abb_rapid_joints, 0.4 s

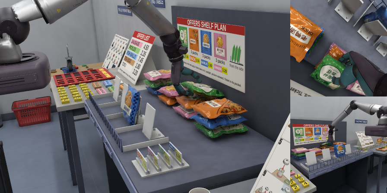R joints 2 70 25 67 -42 39 -143, 712 107 119, 77 0 -64, -64 0 -77, 45, tips 15 16 125, 21 76 125, 4 76 125, -13 76 122, -27 83 109. Torso joints 889. Base. Camera 125 -1167 527, 27 92 -30, 95 -31 -8
MoveAbsJ [1.7,69.9,25.3,66.7,-42.1,38.5,-143.4], vmax, fine, tool0;
g_MoveTo 44.7;
Set_thumb [15.3,16.5,124.6];
Set_index [20.7,76.2,125.4];
Set_middle [3.9,76.2,125.1];
Set_ring [-12.5,76.4,121.8];
Set_little [-27.5,82.9,109.2];
Set_torso [889.3];
Set_base [0.0,0.0,0.0];

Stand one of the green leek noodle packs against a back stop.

g_MoveTo 31.9;
Set_thumb [15.4,22.7,124.6];
Set_index [20.7,68.4,125.5];
Set_middle [3.9,68.3,125.1];
Set_ring [-12.5,68.5,121.8];
